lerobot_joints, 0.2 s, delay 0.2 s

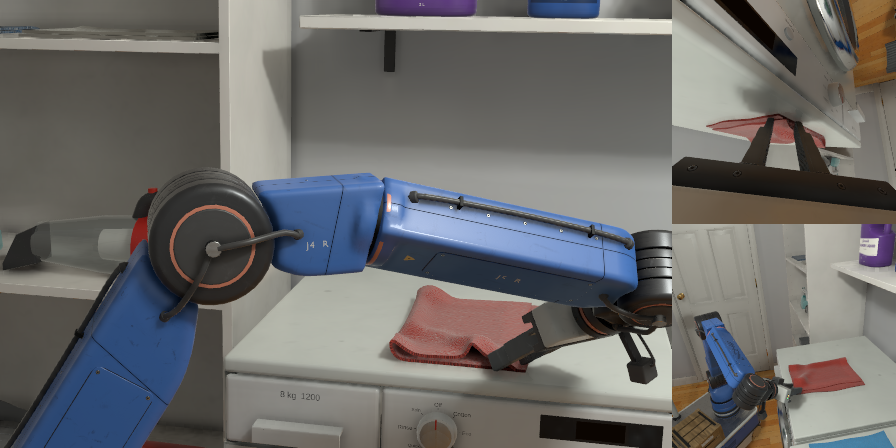R joints 111 26 77 51 99 -113, 211 -797 870, 82 -1 -58, 1 100 0, 36. Camera -742 82 1319, 83 -52 -21, -53 -85 1
{"j1.pos": 111.4, "j2.pos": 25.8, "j3.pos": 77.1, "j4.pos": 50.6, "j5.pos": 98.8, "j6.pos": -112.8, "grip.pos": 28}

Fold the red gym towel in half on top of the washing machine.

{"j1.pos": 111.3, "j2.pos": 25.9, "j3.pos": 76.7, "j4.pos": 50.2, "j5.pos": 99.0, "j6.pos": -112.2, "grip.pos": 22}
